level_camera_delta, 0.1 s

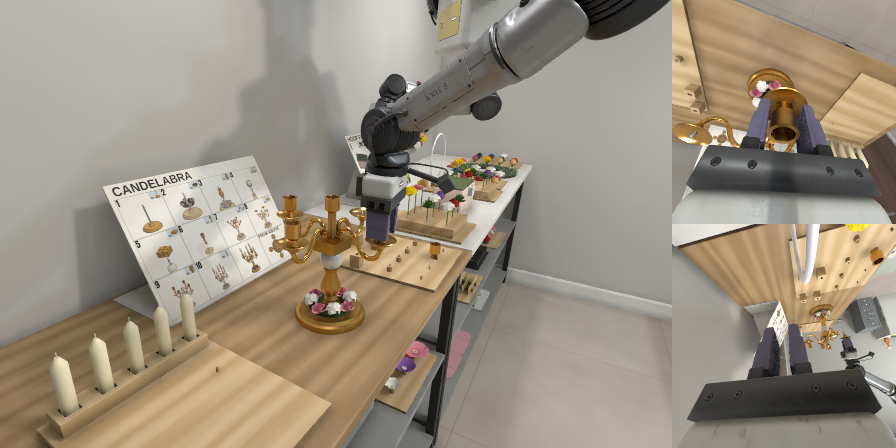R 138 172 1323, -29 82 -49, 85 0 -52, 15. L 86 251 668, -2 100 2, -41 1 -91, 34. Base. Camera 473, 1 34 94, 100 -2 0

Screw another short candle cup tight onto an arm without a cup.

R500500500 L500500500500500500496 B500500500
